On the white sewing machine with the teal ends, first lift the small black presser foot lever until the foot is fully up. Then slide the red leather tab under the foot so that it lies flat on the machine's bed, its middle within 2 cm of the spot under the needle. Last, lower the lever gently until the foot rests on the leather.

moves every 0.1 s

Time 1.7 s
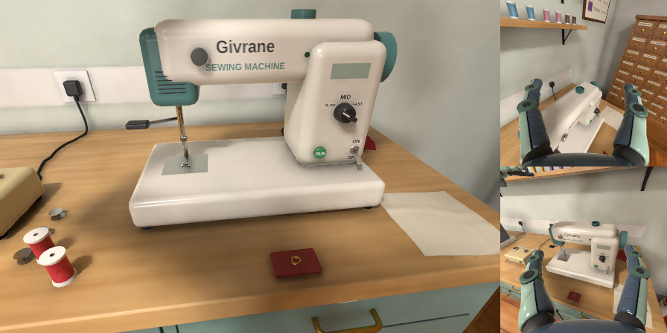C531 R545479288455510589589499545083t500451596i500549597e572529218 L479455331573507568568494427083t500550596i500451597e422508291

R500499498 L500499498
L495505497502503505500
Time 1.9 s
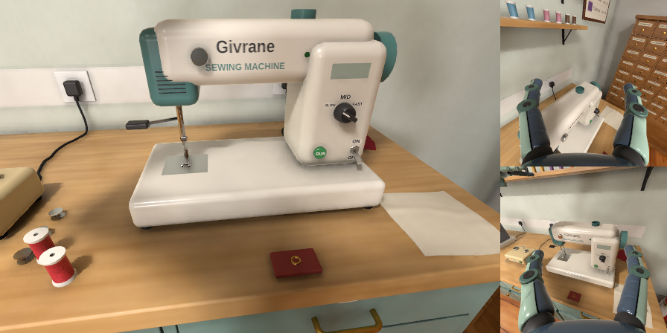C531 R545479288455510589589499545083t500451596i500549597e572529218 L479455331574507567568495426083t500550596i500451597e422508291

L486514495505507514500
L479521493508510521500
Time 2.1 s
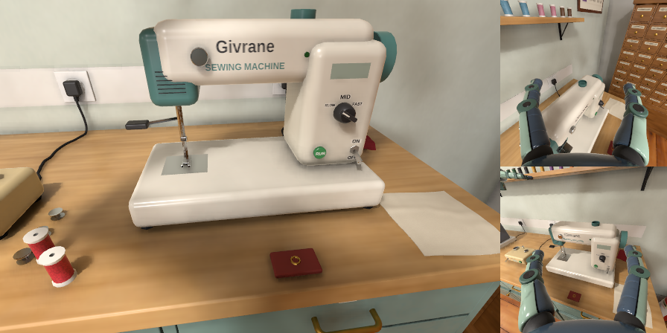C531 R545479288455510589589499545083t500451596i500549597e572528218 L475459330576514563563507423083t500550596i500451597e422510289

L475526492510513526500
L473528491511514528500
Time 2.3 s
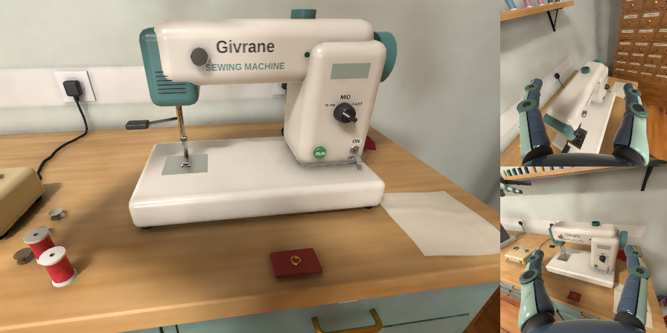C531 R545479288455510589589499545083t500450596i500549597e572528218 L470465328578525557552524418083t500550596i500451597e422513286

L473528491511514528500
L474529492511514528500
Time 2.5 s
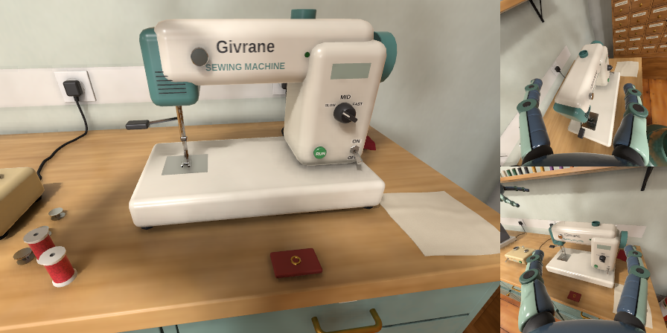C531 R545479288455510589589499545083t500450596i500549597e572528218 L464472327578536551537540416083t500550596i500451597e421514284

L475529493511514529500
L476529493511514529500e486497481
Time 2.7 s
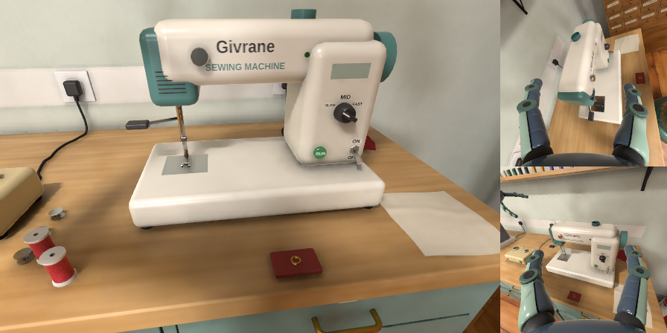C531 R545479288455510589589499545083t500450596i500549597e572528218 L459479325574549547518552417083t500550596i500451597e420515281

L478529494511514528500e478491473
L480530495510514528500e478489471
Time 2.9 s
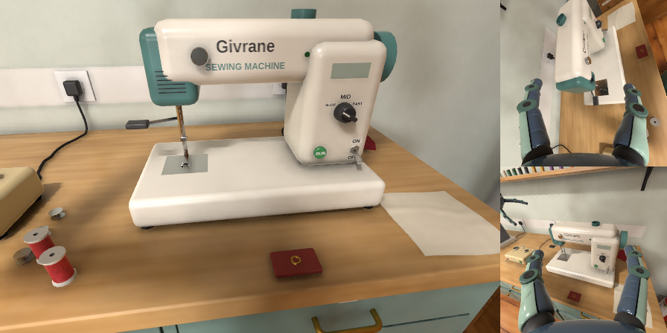C531 R545479288455510589589499545083t500450596i500549597e572528218 L454485324567560544498560420083t500550596i500451597e416513275

L482531497510514528500e482489474
L484532499511514529500e487492477
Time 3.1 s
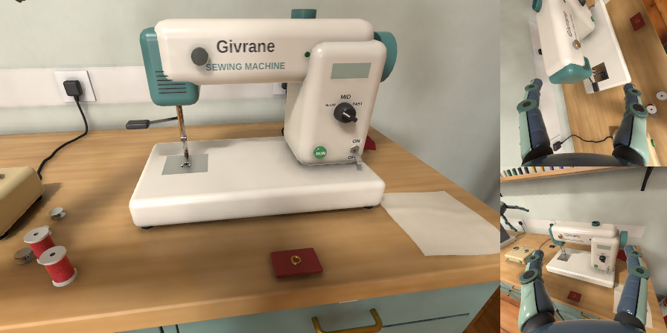C531 R545479288455510589589499545083t500450596i500549597e573528218 L450492324558570542478563426083t500550596i500451597e412511270

L486532500511514529500e493497482
L488532500511514528500e497500484
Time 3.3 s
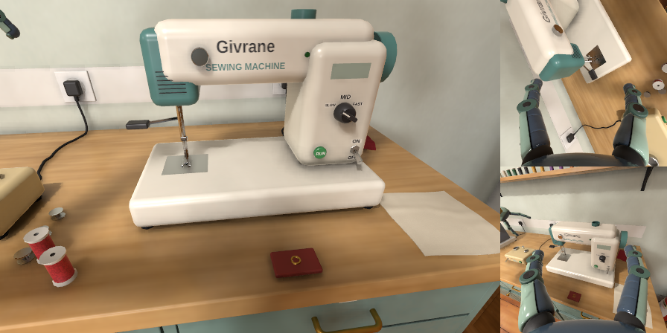C531 R545479288455510589589499545083t500450596i500549597e573528218 L447500325547578542457562434083t500550596i500451597e411510265

L490533501511514528500
L492534503511514528500
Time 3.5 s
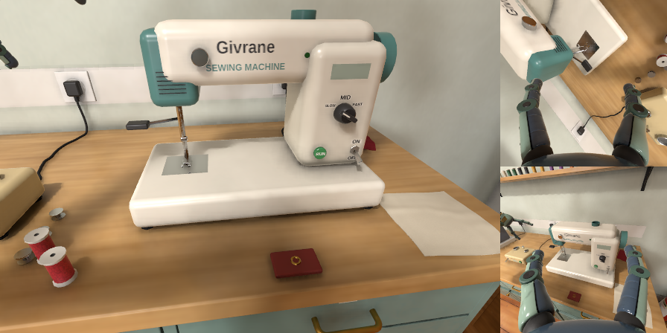C531 R545479288455510589589499545083t500450596i500549597e572529218 L445507325534583545438556444083t500550596i500451597e410511262

L494535505511514528500
L496535506511514528500e500503488
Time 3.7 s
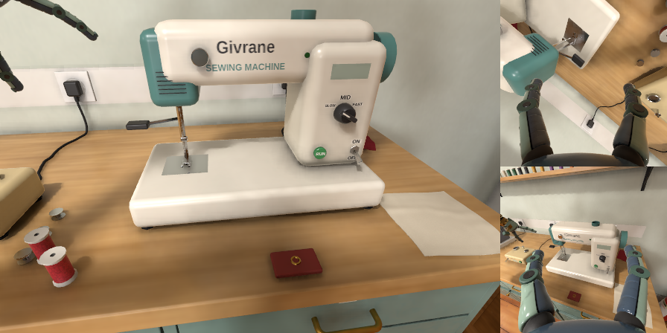C531 R545479288455510589589499545083t500450596i500549597e572529218 L443515327522585548423545456083t500550596i500451597e410511259

L498535506510514528500e500502490
L500536507510514528500
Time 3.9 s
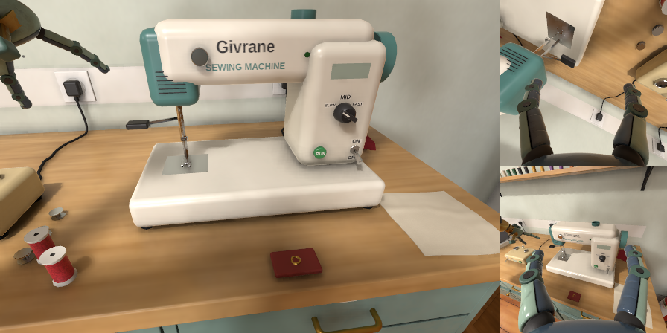C531 R545479289455510589589499545083t500450596i500549597e572528218 L443523329509585553411530467083t500550596i500451597e410512256

L502536509511514527500
L502532509510512524500
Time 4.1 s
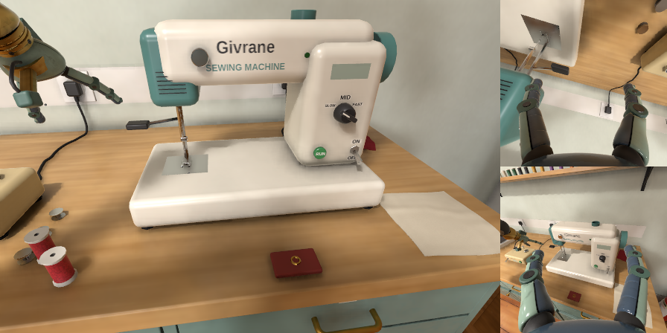C531 R545479288455510589589499545083t500450596i500549597e572529218 L443531331499581559403514478083t500550596i500451597e409511255

L502526507508509520500
L502517504505506513500
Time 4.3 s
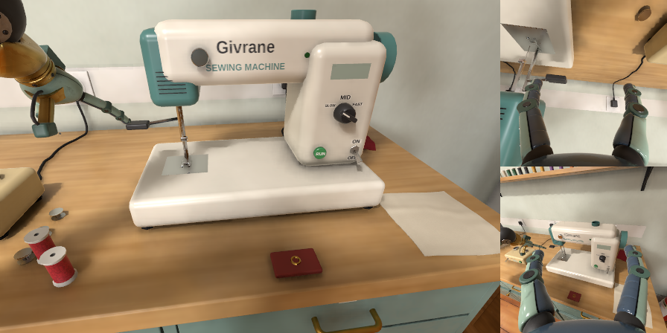C531 R545479289455510589589499545083t500450596i500549597e572529218 L443536333492577563401502485083t500550596i500451597e409511255

hold
hold
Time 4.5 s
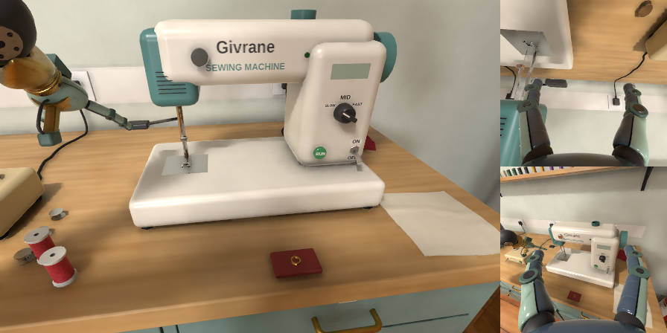C531 R545479288455510589589499545083t500450596i500549597e572529218 L443537333491577563401500486083t500550596i500451597e409511256

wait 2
L500499499
hold
L500498498
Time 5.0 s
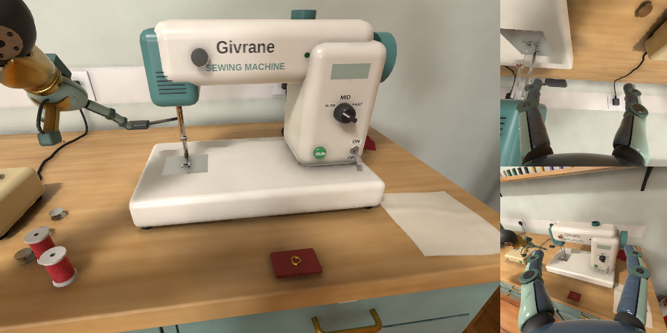C531 R545479288455510589589499545083t500450596i500549597e572529218 L443537333491577563401500486083t500550596i500451597e409511256

hold
hold
